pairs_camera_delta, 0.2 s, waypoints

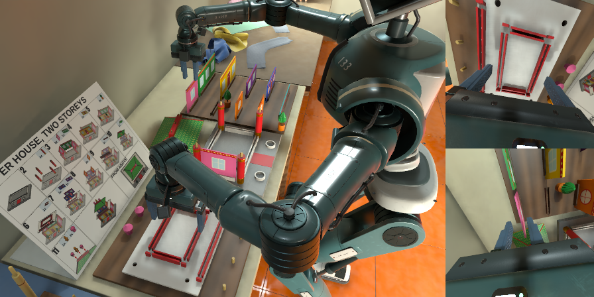R -116 -260 1251, 1 75 66, 95 20 -24, 30. L -108 171 837, 0 76 66, -95 -20 23, 110. Base. Camera 749, 0 -76 -65

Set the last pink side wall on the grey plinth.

R: position x=+1 y=+4 z=+2 rotation rx=+0.2 ry=-0.2 rz=+0.0 | L: position x=+0 y=+0 z=+0
